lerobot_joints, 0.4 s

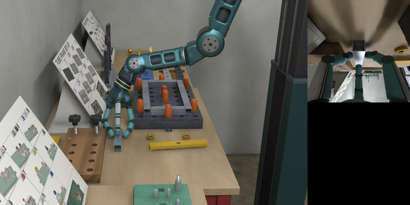R joints 8 12 66 24 -47 -158, 491 68 -8, 0 62 -79, -87 39 30, 35, tips 0 -25 152, 22 13 153, -22 13 153. Torso joints 837. Base. Camera 426 1305 599, -4 -93 -37, -100 4 1
{"j1.pos": 7.6, "j2.pos": 11.9, "j3.pos": 65.8, "j4.pos": 23.8, "j5.pos": -46.9, "j6.pos": -157.9, "grip.pos": 23, "thumb_x.pos": 0.0, "thumb_y.pos": -25.5, "thumb_z.pos": 152.2, "index_x.pos": 22.2, "index_y.pos": 12.8, "index_z.pos": 153.0, "middle_x.pos": -22.3, "middle_y.pos": 12.9, "middle_z.pos": 153.0, "t1.pos": 837.0, "forward.pos": 0.0, "left.pos": 0.0, "turn_left.pos": 0.0}

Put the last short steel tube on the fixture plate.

{"j1.pos": 7.7, "j2.pos": 12.0, "j3.pos": 65.4, "j4.pos": 23.9, "j5.pos": -46.9, "j6.pos": -158.1, "grip.pos": 1, "thumb_x.pos": 0.0, "thumb_y.pos": -10.3, "thumb_z.pos": 145.7, "index_x.pos": 1.0, "index_y.pos": 1.0, "index_z.pos": 142.3, "middle_x.pos": -2.5, "middle_y.pos": 0.9, "middle_z.pos": 143.0, "t1.pos": 837.0, "forward.pos": 0.1, "left.pos": 0.0, "turn_left.pos": 0.0}
